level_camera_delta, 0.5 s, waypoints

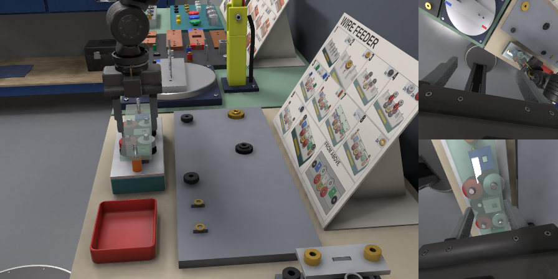R -155 415 855, 0 100 0, 99 0 11, 57. L -175 57 1117, 0 100 0, 38 0 -93, 110. Camera 504, -1 47 88, 100 2 0

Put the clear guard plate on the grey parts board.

R500490500500500500495 L500500500
